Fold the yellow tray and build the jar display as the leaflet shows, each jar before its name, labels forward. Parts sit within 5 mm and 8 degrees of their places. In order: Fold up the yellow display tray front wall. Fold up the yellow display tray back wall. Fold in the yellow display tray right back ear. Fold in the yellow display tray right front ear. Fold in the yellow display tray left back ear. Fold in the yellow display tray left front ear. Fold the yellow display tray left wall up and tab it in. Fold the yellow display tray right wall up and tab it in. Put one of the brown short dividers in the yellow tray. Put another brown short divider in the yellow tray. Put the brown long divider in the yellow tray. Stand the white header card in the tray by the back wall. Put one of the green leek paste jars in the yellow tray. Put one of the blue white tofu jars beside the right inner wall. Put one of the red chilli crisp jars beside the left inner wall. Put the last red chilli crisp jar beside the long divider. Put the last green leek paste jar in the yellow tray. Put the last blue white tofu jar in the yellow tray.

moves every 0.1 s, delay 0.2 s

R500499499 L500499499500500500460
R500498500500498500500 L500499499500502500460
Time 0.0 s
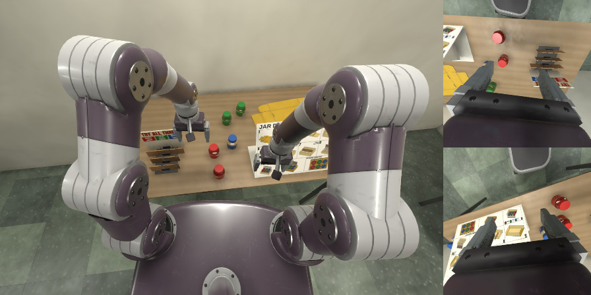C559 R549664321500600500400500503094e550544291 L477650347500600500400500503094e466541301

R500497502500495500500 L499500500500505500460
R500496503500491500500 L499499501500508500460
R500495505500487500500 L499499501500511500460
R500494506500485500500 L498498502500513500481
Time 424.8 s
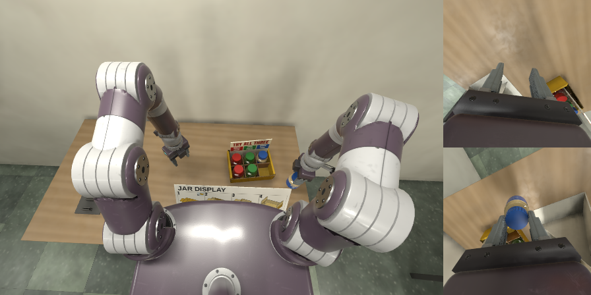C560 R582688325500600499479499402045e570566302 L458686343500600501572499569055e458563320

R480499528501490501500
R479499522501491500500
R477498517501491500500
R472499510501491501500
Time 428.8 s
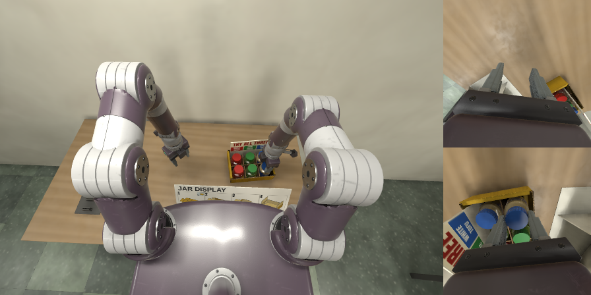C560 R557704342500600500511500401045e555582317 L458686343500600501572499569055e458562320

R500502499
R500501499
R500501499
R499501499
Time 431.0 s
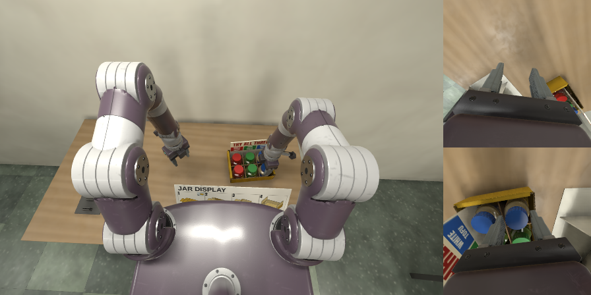C560 R557708341500600500511500401054e555584318 L458686343500600501572499569055e458562320

R500495499
R500490499
R500484499
R500480499
R505477500
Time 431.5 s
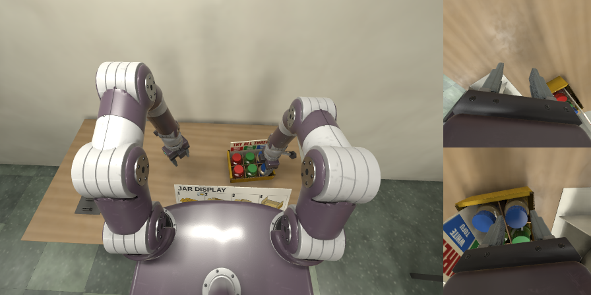C560 R557705341500600500511500401054e555581317 L458686343500600501572499569055e458562320

R511477499500501500500
R521480495500505500500
R531484490500510500500
R539486484500514500500
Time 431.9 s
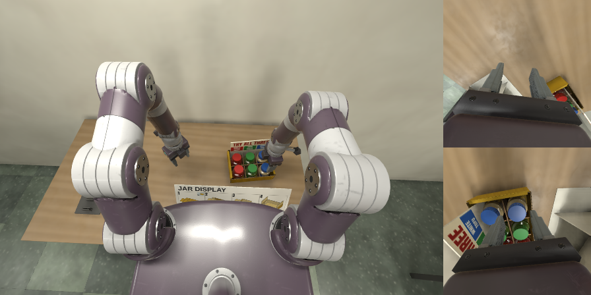C560 R560695341500600501509501400054e558573313 L458686343500600501572499569055e458563320

R542488480499516500500
R543492477499516499500
R542495476500516499500
R538496476500516499500
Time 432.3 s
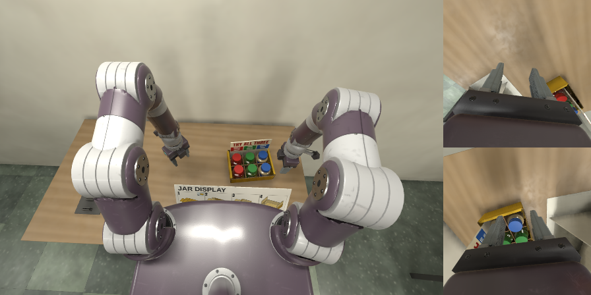C560 R576690334499600500489500401054e569569307 L458686343500600501572499569055e458563320

R535497476499516499500
R532496474499517499500
R529495472499517499500
R528495469499517499500
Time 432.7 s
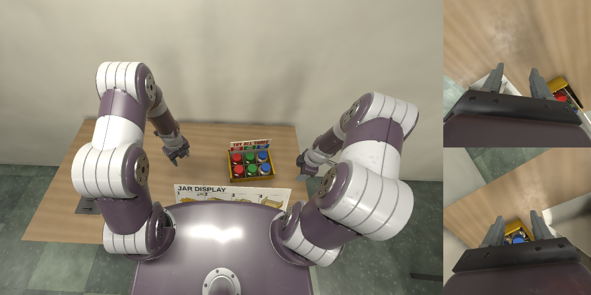C560 R592689324499600501466500406054e579567300 L458686343500600501572499569055e458563320

R527496467500517499500
R524497468500516499500
R520498470499514500500
R515499476499510500500
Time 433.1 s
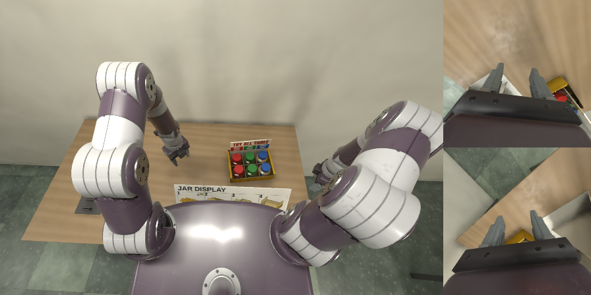C559 R604687311500600501443501418054e585565291 L458686343500600501572499569055e458563320

R510500483499507499500
R504500491499504499500
hold
hold
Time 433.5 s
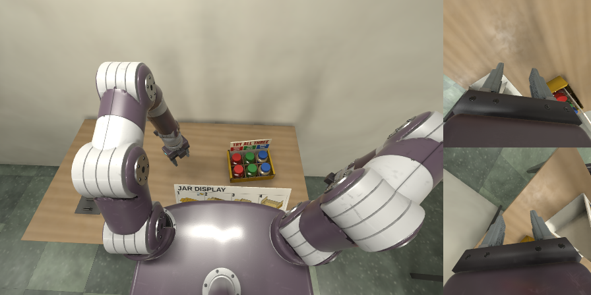C559 R609687303499600500432500426054e589565287 L458686343500600501572499569055e457563321

hold
hold
hold
hold
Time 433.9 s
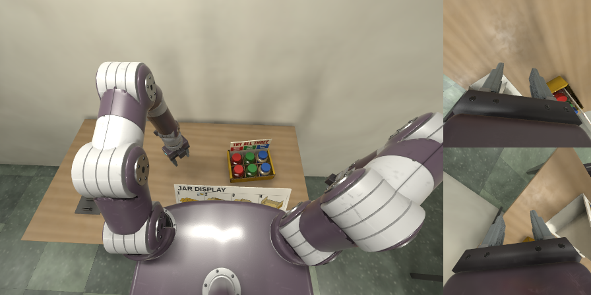C559 R610687302500600500432500427054e589565287 L458686343500600501572499569055e458563320

hold
hold
hold
hold
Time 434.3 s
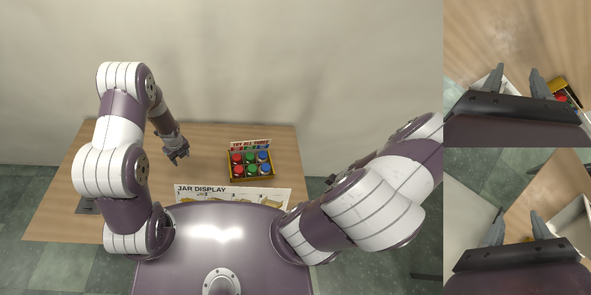C559 R610687303500600500432500427054e589565287 L458686343500600501572499569055e458563320

hold
hold
hold
hold
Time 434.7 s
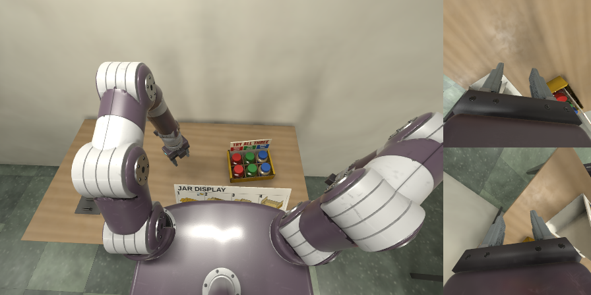C559 R610687303500600500432500427054e589565287 L458686343500600501572499569055e458563320

done
